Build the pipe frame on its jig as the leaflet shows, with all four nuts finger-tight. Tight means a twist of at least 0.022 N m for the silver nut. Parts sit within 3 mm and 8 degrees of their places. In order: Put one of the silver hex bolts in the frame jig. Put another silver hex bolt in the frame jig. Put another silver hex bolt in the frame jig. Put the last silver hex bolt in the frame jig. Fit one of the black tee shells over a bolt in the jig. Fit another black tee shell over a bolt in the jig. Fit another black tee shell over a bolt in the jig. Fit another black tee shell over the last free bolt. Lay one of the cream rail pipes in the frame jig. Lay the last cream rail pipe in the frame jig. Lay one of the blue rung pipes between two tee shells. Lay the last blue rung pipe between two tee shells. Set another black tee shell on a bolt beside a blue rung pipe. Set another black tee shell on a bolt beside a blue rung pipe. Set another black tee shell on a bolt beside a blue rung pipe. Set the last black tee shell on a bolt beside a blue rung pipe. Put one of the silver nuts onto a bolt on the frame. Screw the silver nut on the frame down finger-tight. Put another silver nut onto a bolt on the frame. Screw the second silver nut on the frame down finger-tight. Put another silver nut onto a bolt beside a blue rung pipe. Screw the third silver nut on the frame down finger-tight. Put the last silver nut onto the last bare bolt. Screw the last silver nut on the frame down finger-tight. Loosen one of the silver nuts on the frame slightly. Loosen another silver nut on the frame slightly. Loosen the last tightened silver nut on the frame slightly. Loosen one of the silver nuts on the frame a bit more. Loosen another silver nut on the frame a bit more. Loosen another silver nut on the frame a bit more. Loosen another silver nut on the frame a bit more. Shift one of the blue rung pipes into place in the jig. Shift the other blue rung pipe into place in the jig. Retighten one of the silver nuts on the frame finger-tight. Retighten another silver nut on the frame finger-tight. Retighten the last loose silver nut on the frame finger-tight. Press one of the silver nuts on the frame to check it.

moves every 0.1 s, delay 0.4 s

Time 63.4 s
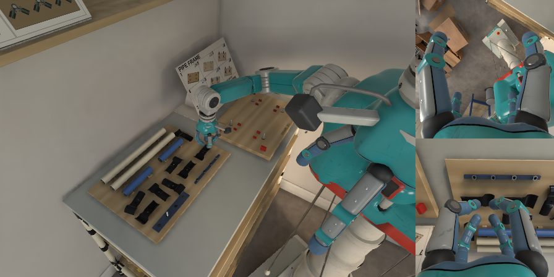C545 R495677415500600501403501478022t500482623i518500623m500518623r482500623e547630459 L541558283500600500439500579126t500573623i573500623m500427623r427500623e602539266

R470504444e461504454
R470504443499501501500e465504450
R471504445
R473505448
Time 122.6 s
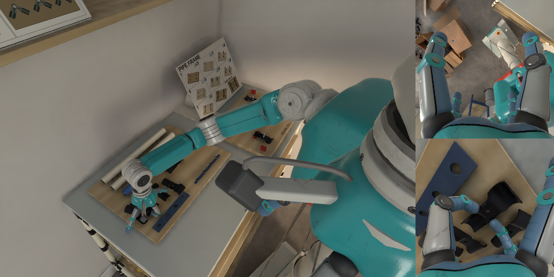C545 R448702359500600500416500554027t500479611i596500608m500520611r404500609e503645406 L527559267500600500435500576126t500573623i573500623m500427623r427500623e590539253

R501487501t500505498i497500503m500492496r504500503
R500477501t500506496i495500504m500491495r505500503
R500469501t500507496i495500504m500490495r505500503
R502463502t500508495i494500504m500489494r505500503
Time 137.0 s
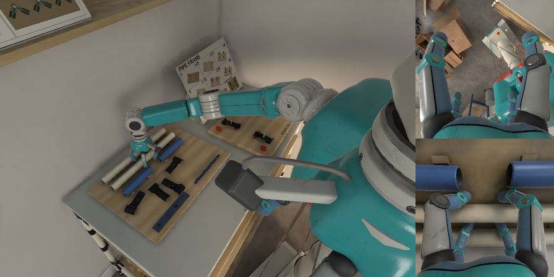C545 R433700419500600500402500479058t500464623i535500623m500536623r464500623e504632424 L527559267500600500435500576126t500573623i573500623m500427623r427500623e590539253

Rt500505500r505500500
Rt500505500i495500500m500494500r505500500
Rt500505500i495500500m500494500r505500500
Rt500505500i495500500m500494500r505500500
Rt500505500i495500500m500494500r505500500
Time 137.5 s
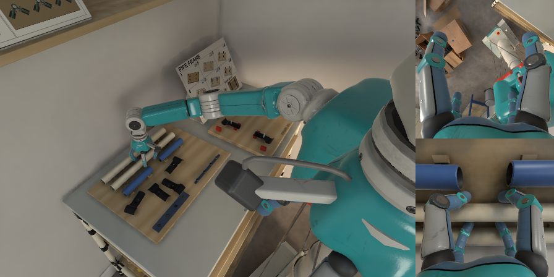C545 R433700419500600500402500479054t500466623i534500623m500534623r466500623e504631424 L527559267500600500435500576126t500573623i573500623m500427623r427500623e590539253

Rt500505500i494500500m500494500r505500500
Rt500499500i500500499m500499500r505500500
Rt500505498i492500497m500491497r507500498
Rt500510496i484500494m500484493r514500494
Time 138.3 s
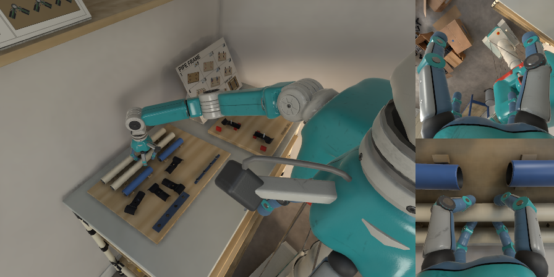C545 R433700419500600500402500479039t500473623i527500623m500526623r474500623e504631424 L527559267500600500435500576126t500573623i573500623m500427623r427500623e590539253

R501487500m500482492r516500493
R500479501t500513495i480500492m500480491r518500492
R501472501
R503465500
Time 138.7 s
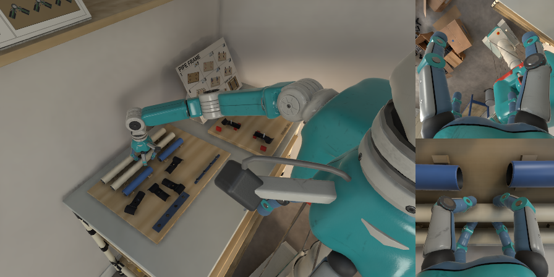C545 R433700419500600500402500479037t500474623i526500623m500525623r475500623e504631424 L527559267500600500435500576126t500573623i573500623m500427623r427500623e590539253

R507463499
R513474499
R515487499
R510494500
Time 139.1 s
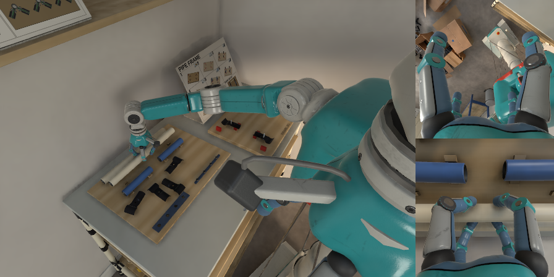C545 R433689419500600500402500479037t500474623i526500623m500525623r475500623e505627429 L527559267500600500435500576126t500573623i573500623m500427623r427500623e590539253

hold
hold
hold
R515496499
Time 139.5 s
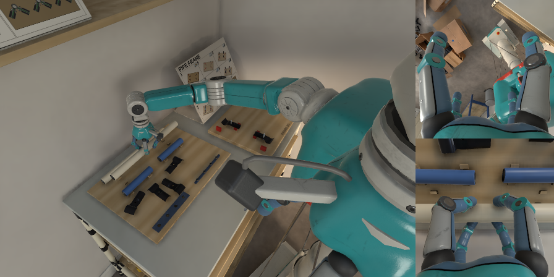C545 R439682419500600500402500479037t500474623i525500623m500525623r475500622e509624435 L527559267500600500435500576126t500573623i573500623m500427623r427500623e590539253

R531493498
R547489498
R559487497
R564489503
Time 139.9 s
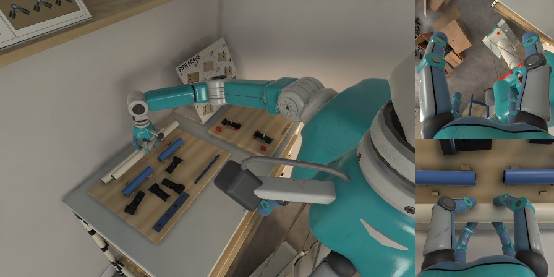C545 R441682418500600500402500479037t500475623i525500623m500525623r475500622e511624436 L527559267501600500435500576126t500573623i573500623m500427623r427500623e590539253

R564491512
R561493524
R556495535
R549498545e560497509
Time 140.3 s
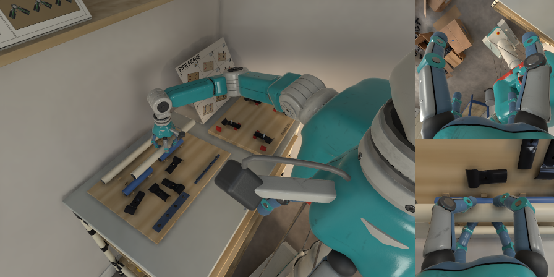C545 R465678419499600500402499479037t500475623i525500623m500525623r475500622e530622450 L527559267501600500435500576126t500573623i573500623m500427623r427500623e590539253

R542500552e557508500
R539502555e551515493
R538502555e544517489
R538502555e538513488
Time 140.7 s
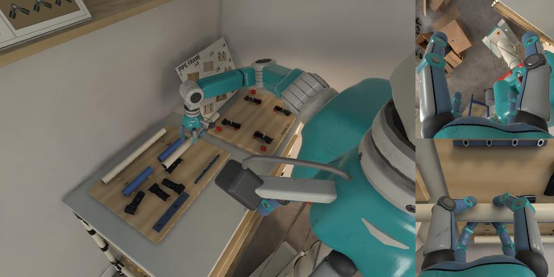C545 R489677434499600500402499479037t500475623i525500623m500525623r475500622e557620458 L527559267500600500435500576126t500573623i573500623m500427623r427500623e590539253

R539502555e531508489
R539502555e525504491
R538502555e518503493
R537502555501499500500e511503495
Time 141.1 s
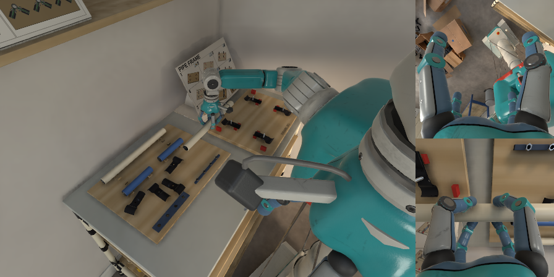C545 R505678458499600500402499479037t500475623i525500623m500525623r475500622e578626454 L527559267500600500435500576126t500573623i573500623m500427623r427500623e590539253

R537503554e505503497
R536502553e500498501
R532502549e494500502
R522507534e491503502
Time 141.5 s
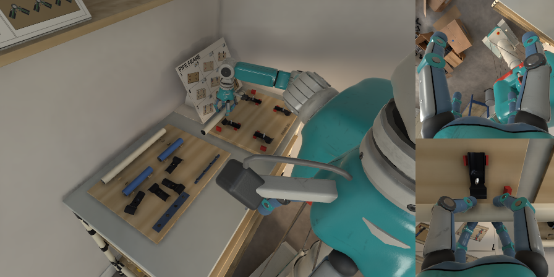C545 R522680483500600500402500478037t500475623i525500623m500525623r475500622e587628451 L527559267500600500435500576126t500573623i573500623m500427623r427500623e590539253

R511512517
R504507507
hold
R499498500
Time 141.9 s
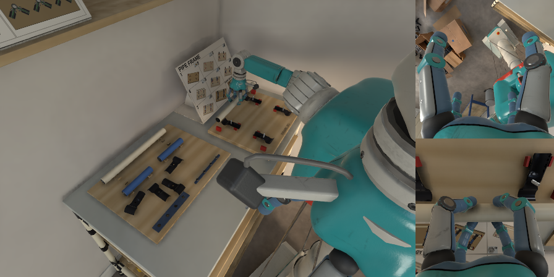C545 R535683504500600499402499478037t500475623i525500623m500525623r475500622e585629451 L528559267500600500435500576126t500573623i573500623m500427623r427500623e590539253

hold
R499499500
R498506499498500501500
R498513498496500502500
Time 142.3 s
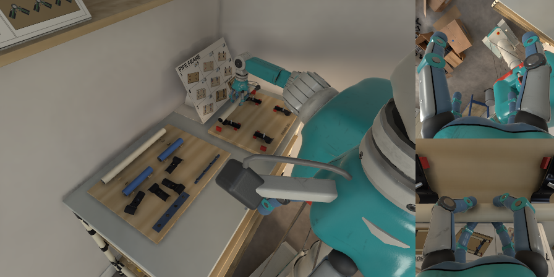C545 R536686505500600500402500478037t500475623i525500623m500525623r475500622e584629451 L527559267500600500435500576126t500573623i573500623m500427623r427500623e590539253

R500516500496500502500
R501515502
R501511503501500500500m501481491
R501507501503500499500m501481491
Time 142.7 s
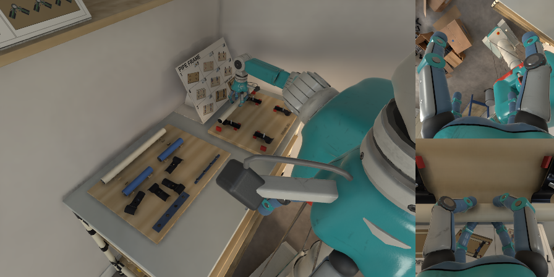C545 R536690505498600497402498478037t500475623i525500623m500525623r475500622e582630451 L527559267500600500435500576126t500573623i573500623m500427623r427500623e590539253

R501505499503500498500m501481492
R500503499503500498500m501481492
R499501499m501481492
Ri480499491m501481492
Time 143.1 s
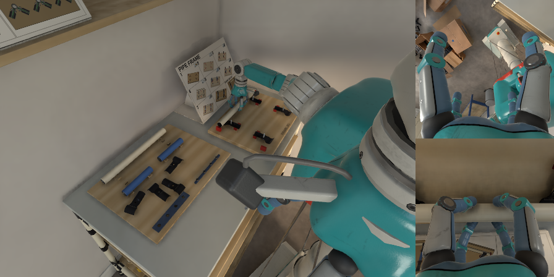C545 R536696506498600497402497478037t500475623i525500623m500525623r475500622e580633450 L527559267500600500435500576126t500573623i573500623m500427623r427500623e590539253

Rm501481492
Rm501481492
R500500500t500510496i485500494m501485494r513500495
Rt500503499i495500499m500495499r505500499
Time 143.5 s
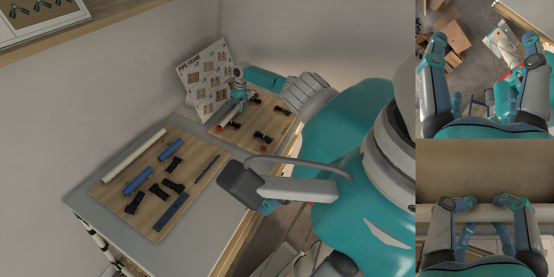C545 R536697506500600500402500478039t500473623i527500623m500526623r474500623e581633450 L528559267500600500435500576126t500573623i573500623m500427623r427500623e590539253

Rt500499500i501500500m500501500r499500500
Rt500498500i502500500m500502500r498500500
Rt500497500i503500500m500503500r497500500
Rt500496500i504500500m500504500r496500500
Rt500491500i509500500m500510500r491500500
Rm500508500
Rt500496500i505500500r495500500
Rm500502500
R500496500
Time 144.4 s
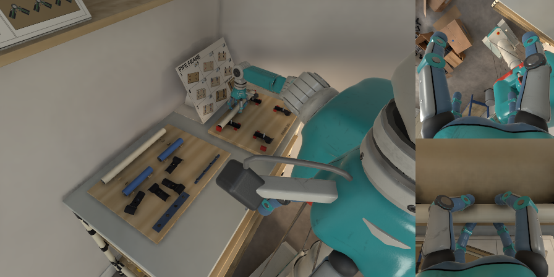C545 R536697505500600500402500478049t500468623i531500623m500530623r470500623e581633450 L527559267500600500435500576126t500573623i573500623m500427623r427500623e590539253

R500486500
R500475499
R498467495
R493465488
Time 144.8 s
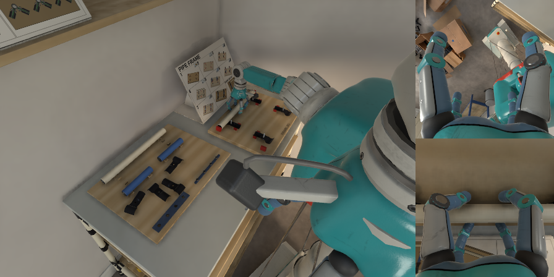C545 R536697505500600500402500478058t500464623i536500623m500536623r465500623e581633450 L527559267500600500435500576126t500573623i573500623m500427623r427500623e590539253

R482473471500501500500
R471484454500502500500e504511493
R465491445499503500500e497518491
R464493443499503500500
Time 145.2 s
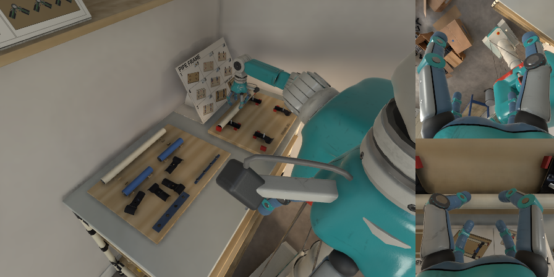C545 R534684503500600500402500478058t500464623i536500623m500536623r465500623e585629451 L528559267500600500435500576126t500573623i573500623m500427623r427500623e590539253

R464494443500502500500
R463495445500502500500
R457495449499503500500e472505505
R450496455499503500500e463492514
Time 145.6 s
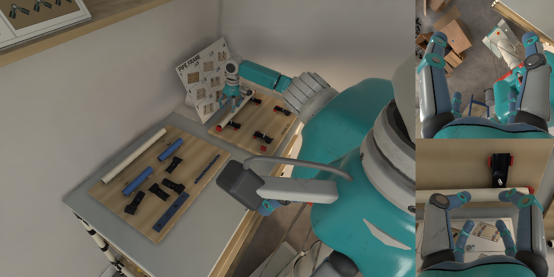C545 R520680480500600500402500482058t500464623i536500623m500536623r465500623e585635447 L527559267500600500435500576126t500573623i573500623m500427623r427500623e590539253

R444498468499503500500e453484517
R439500481499504500500e443487511
R436501498499504500500
R436502512500503501500
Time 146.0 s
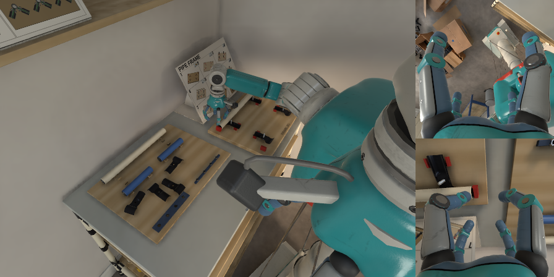C545 R502678457500600501401500486058t500464623i536500623m500536623r465500623e573637449 L527559267500600500435500576126t500573623i573500623m500427623r427500623e590539253

R441503523500503501500
R448503528
R460502525500501501500
R474501518501501501500
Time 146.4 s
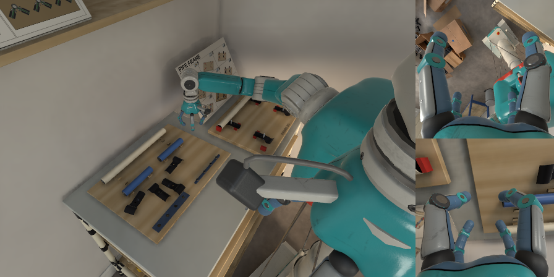C545 R478679453501600500400501491058t500464623i536500623m500536623r465500623e553633451 L527559267500600500435500576126t500573623i573500623m500427623r427500623e590538253

R489500510501501500500
hold
hold
hold
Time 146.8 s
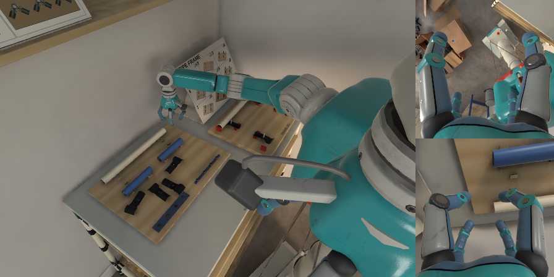C545 R456681464500600500400500494058t500464623i536500623m500536623r465500623e526627445 L527559267500600500435500576126t500573623i573500623m500427623r427500623e590538253

R500499500
hold
B504500505
B517500519
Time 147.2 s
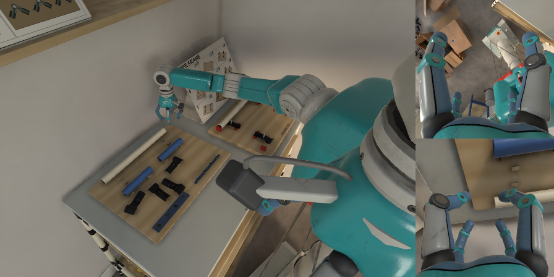C545 R455681464500600500400500494058t500464623i536500623m500536623r465500623e525627445 L527559267500600500435500576126t500573623i573500623m500427623r427500623e590539253

R498498498 L499499498 B531501537
B539501548
R497498496 B539500548
B530500541
R503499504 B515502518
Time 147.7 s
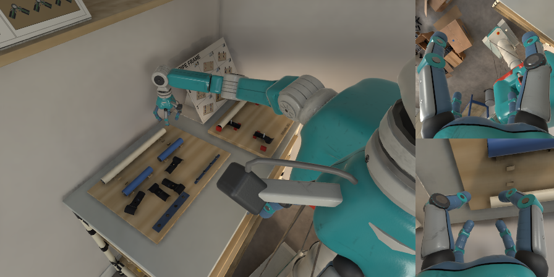C545 R448681457500600500400500491058t500464623i536500623m500536623r465500623e514627435 L527558263500600499433500574126t500573623i573500623m500427623r427500623e589538246

R505497505
hold
hold
hold
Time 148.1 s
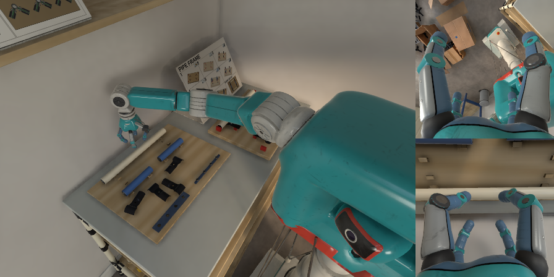C545 R420681424501600501402501478058t500464623i536500623m500536623r465500623e492627416 L523559241501600501424500565126t500573623i573500623m500427623r427500623e588538237

hold
hold
hold
L500499501
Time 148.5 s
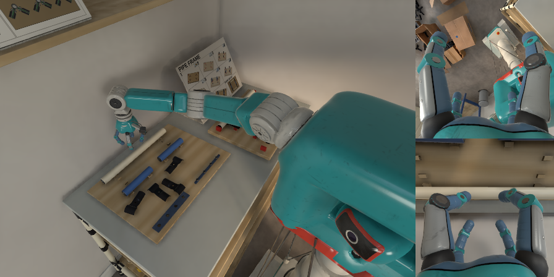C545 R421681424500600500402500479058t500464623i536500623m500536623r465500623e493627416 L524559241500600500424500565126t500573623i573500623m500427623r427500623e588538237

hold
R500500500 B500500500
R501511502
R501524503
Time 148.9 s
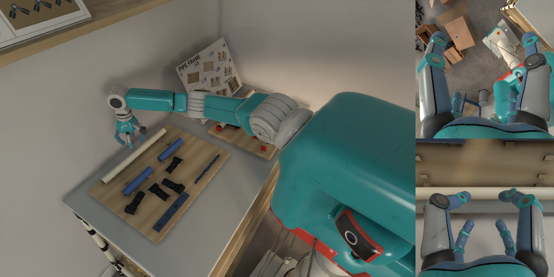C545 R421681425500600500402500479058t500464623i536500623m500536623r465500623e493627417 L524558242500600500424500565126t500573623i573500623m500427623r427500623e587538237

R500532503
R501534503
R501528502
R501520501
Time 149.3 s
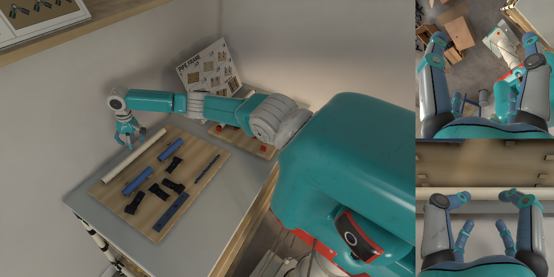C545 R421685426500600500402500479058t500464623i536500623m500536623r465500623e492629415 L524559242500600500424500565126t500573623i573500623m500427623r427500623e587539237

R501510501
R500502501
hold
hold
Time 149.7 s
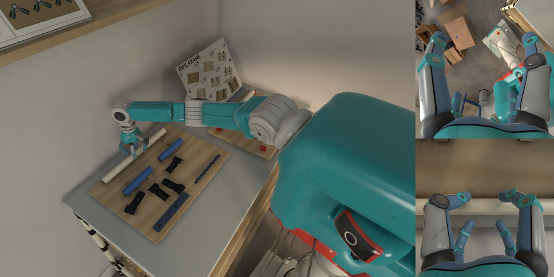C545 R421699426500600500402500479058t500464623i536500623m500536623r465500623e491633411 L523559242500600500424500565126t500573623i573500623m500427623r427500623e587539237

Rt500503500i496500500m500496500r503500500
Rt500504500i495500500m500495500r504500500
Rt500504500i495500500m500495500r504500500
Rt500504500i495500500m500495500r504500500
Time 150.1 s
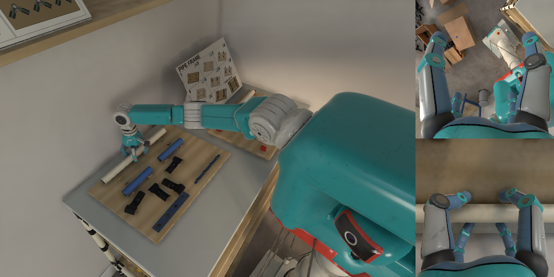C545 R421701427500600500402500479058t500464623i536500623m500536623r465500623e491633410 L523559242500600500424500565126t500573623i573500623m500427623r427500623e587539237

Rt500504500i495500500m500495500r504500500
Rt500504500i495500500m500495500r504500500
Rt500504500i495500500m500495500r504500500
Rt500504501i499500500m500495500r504500501
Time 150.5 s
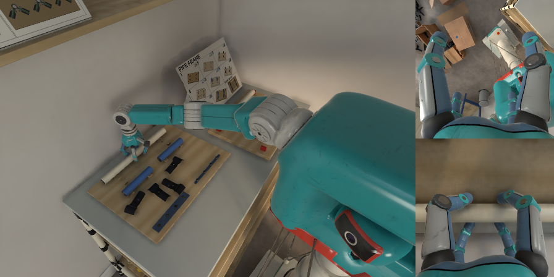C545 R421700427500600500402500479050t500468623i531500623m500531623r468500623e491633410 L523559242500600500424500565126t500573623i573500623m500427623r427500623e587539237

Rt500499500m500500499r504500500
Rt500503499i494500498m500495498r504500499
R500498500t500509496i485500495m500487495r511500496
R501492500t500514494i478500491m500480492r517500492
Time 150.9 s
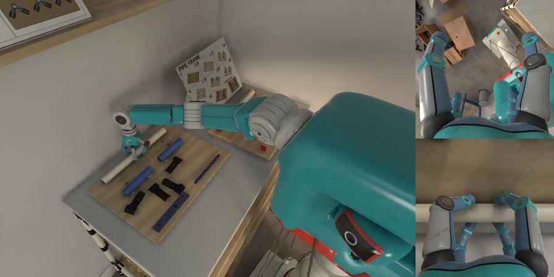C545 R421700427500600500402500479042t500472623i528500624m500527624r472500623e491633410 L523559242500600500424500565126t500573623i573500623m500427623r427500623e587539237

R501484500t500514495i479500491m500479492r518500492
R500472501m500480491r518500492
R502461500t500512495
R517460495
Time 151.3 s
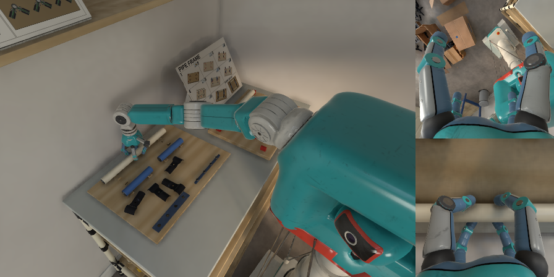C545 R421700427500600500402500479039t500474623i526500623m500526623r474500623e491633411 L523559242500600500424500565126t500573623i573500623m500427623r427500623e587539237

R536466490m500481492
R553477487
R562488485
R564496484
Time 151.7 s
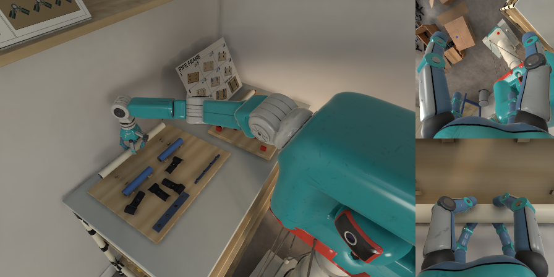C545 R422688426500600500402500479037t500475623i525500623m500525623r475500622e496629418 L523559242500600500424500565126t500573623i573500623m500427623r427500623e587539237

R561499485
R549500488
R534501492
R517500495
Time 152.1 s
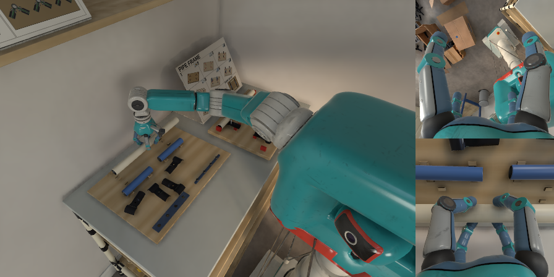C545 R446680421500600501402500479037t500475622i525500623m500525623r475500622e521633428 L523559242500600500424500565126t500573623i573500623m500427623r427500623e587539237

R505499498
hold
hold
R501498500
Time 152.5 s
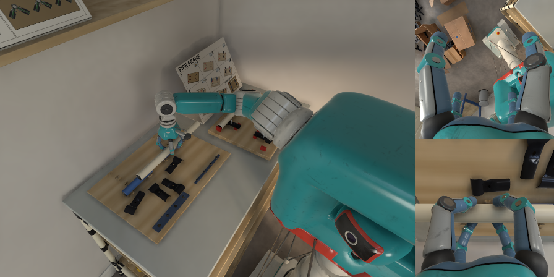C545 R465681417500600501402500479036t500475622i525500623m500525623r475500622e536634430 L524559242500600500424500565126t500573623i573500623m500427623r427500623e587539237

hold
B498500499
B489500493
B476500484
B465500477
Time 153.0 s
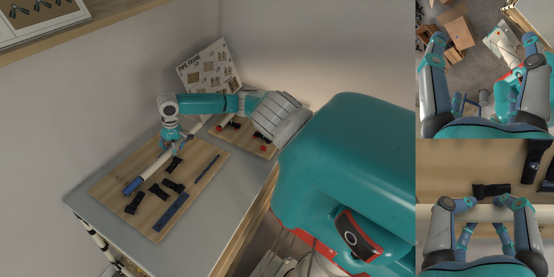C545 R465681416500600500402500479036t500475622i525500623m500525623r475500622e536635430 L523559242500600500424500565126t500573623i573500623m500427623r427500623e587539237

R504498504 B455500470
L502498502 B447499463
R500498501 B442499458
L500499500 B439500451
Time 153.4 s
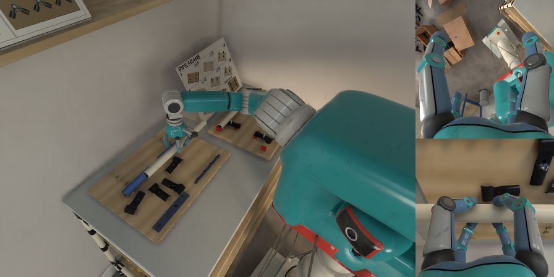C545 R473681425501600500402501482036t500475622i525500623m500525623r475500622e548634439 L526559248501600501426500568126t500573623i573500623m500427623r427500623e591538244

B440499451
B445498452
B452499452
B460500457
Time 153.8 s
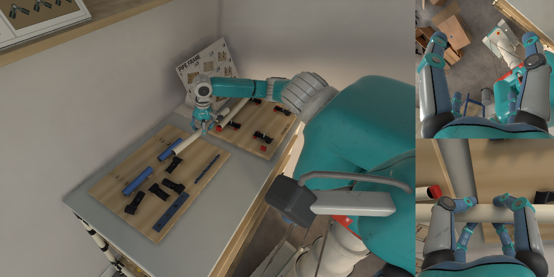C545 R502681454500600500400500491036t500475622i525500623m500525623r475500622e578634461 L537559273501600500433500574126t500573623i573500623m500427623r427500623e602539263

B472500466
L500499498 B486499474
R497498498
R496498497 L495500496
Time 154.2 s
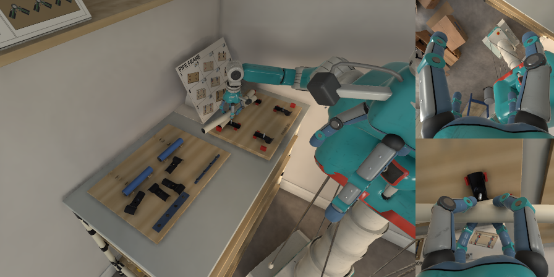C545 R531681479500600500400500501036t500475622i525500623m500524623r475500622e605634477 L549559296500600500441500580126t500573623i573500623m500427623r427500623e611539278

L499499496
hold
hold
hold
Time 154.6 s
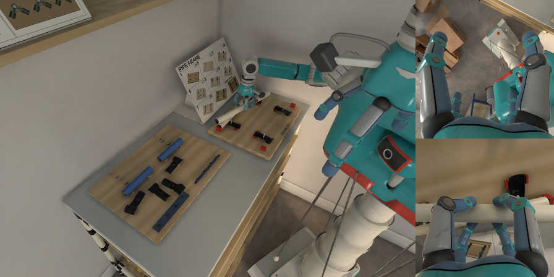C545 R541681488500600500400500506036t500475622i525500623m500524623r475500622e613634481 L550559304500600500445500583126t500573623i573500623m500427623r427500623e610539282

hold
hold
hold
R503498500
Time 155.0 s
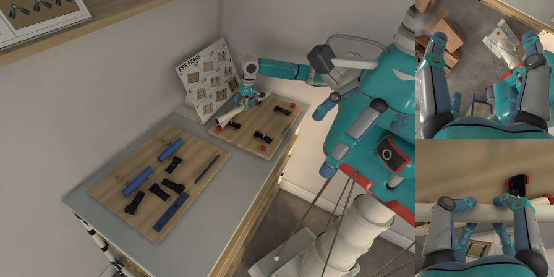C545 R542681488500600500400500506036t500475622i525500623m500524623r475500622e613634481 L551558304500600500445500584126t500573623i573500623m500427623r427500623e610538282

R511497496500498500500
R523496492500495500500
R538495489500493500500
R549496485500491500500
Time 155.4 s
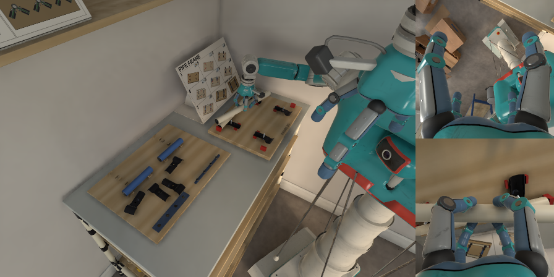C545 R542681487500600500400500506036t500475622i525500623m500524623r475500622e614634481 L550559304500600500445500583126t500573623i573500623m500427623r427500623e610538281

R554498482500490500500
R555499481499490500500e553499466
R552501483499490500500e548509456
R547505486500491500500e540508455
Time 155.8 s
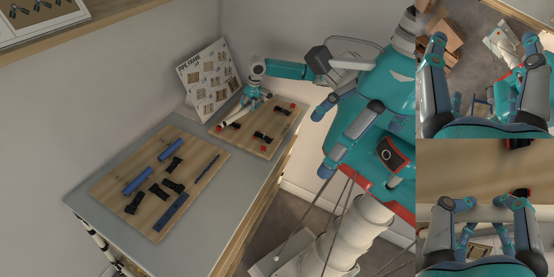C545 R554680484500600500400500498036t500475622i525500623m500524623r475500622e629632477 L550559303500600500445500583126t500573623i573500623m500427623r427500623e610539282

R532510490500494500500e525509464 L500499500
R516512495500497499500e509513475
R505508498e501511487
hold
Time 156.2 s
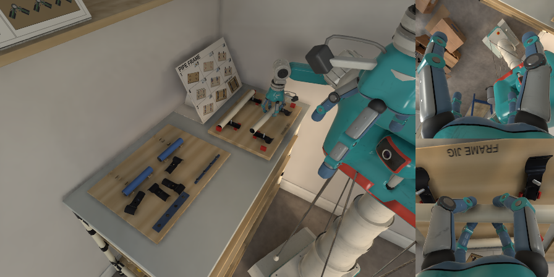C545 R578681476500600500402500483036t500475622i525500623m500524623r475500622e651633460 L550559303500600500445500583126t500573623i573500623m500427623r427500623e610539282

R500498500500500500500
hold
R500499500
R499506499498500502500
